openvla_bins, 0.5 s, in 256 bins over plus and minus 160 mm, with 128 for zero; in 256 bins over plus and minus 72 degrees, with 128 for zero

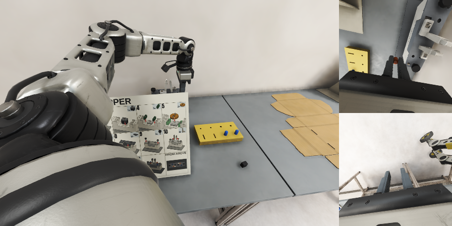R 590 308 60, 0 75 66, -99 10 -12, 28. L 61 -103 663, 0 76 66, -10 -65 75, 13. Base. Head 52 41. Camera 503, 0 -75 -66

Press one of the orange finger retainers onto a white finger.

128 128 128 128 128 128 65 103 89 166 128 126 127 0 128 128 128 128 128
